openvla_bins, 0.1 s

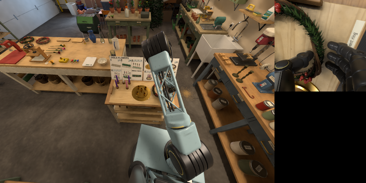R 308 64 1064, -1 41 91, 8 91 -41, 34, tips 0 -29 175, 30 27 177, 0 28 177, -30 26 177. Camera 964, 0 -56 -83

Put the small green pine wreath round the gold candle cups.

127 118 115 128 127 126 31 128 128 128 128 128 128 128 128 128 128 128 128
